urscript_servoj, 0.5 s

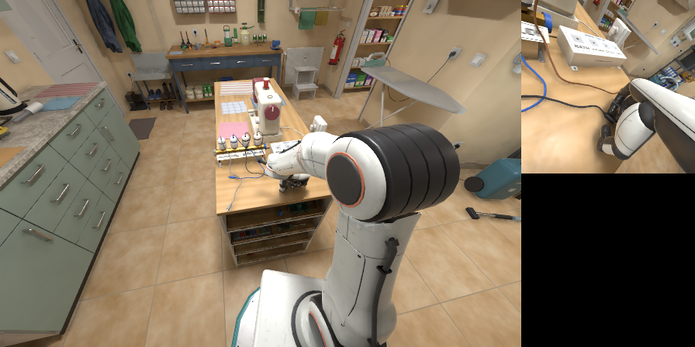R joints -24 15 123 -72 42 97, 578 113 0, 1 0 -100, 82 -58 1, 13, tips 24 42 155, 25 92 156, 9 62 105, -14 57 94, -31 55 85. Torso joints 480. Camera 20 169 686, 67 10 -74, 16 -99 0
servoj([-0.4123, 0.2616, 2.1545, -1.2505, 0.7410, 1.6908])
rq_move(230)
set_thumb([0.024, 0.042, 0.155])
set_index([0.025, 0.092, 0.156])
set_middle([0.009, 0.062, 0.105])
set_ring([-0.014, 0.057, 0.094])
set_little([-0.031, 0.055, 0.085])
set_torso([0.480])

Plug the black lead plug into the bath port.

servoj([-0.3938, 0.1240, 2.2055, -1.2373, 0.6755, 1.6080])
rq_move(231)
set_index([0.025, 0.091, 0.157])
set_middle([0.009, 0.062, 0.106])
set_little([-0.030, 0.055, 0.085])
